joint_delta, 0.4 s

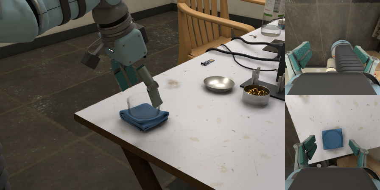R joints -2 41 99 33 -75 21, 378 -421 71, 34 -10 -94, -26 -97 1, 96. L joints 67 0 46 0 -113 0, 552 212 261, 0 0 -100, 0 -100 0, 120. Torso joints 344. Camera -106 -857 395, 66 59 -45, 67 -74 0

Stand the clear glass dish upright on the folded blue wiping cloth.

R475593607570450587500 L500500499500501500500
